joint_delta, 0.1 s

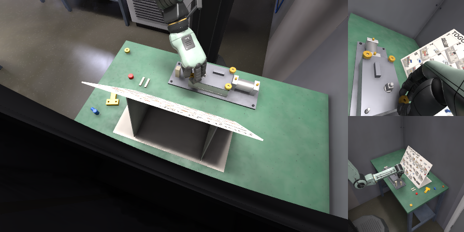R joints 6 8 87 32 -73 -57, 585 64 899, 1 2 -100, 67 74 3, 15, tips 20 39 148, 31 73 150, 8 74 150, -13 52 67. Torso joints 817. Base. Camera 978 135 1405, -37 -14 -92, -33 94 -1

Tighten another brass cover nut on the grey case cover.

R486473533454551600485t501516495i499491497m500490496r500500500 B500500500
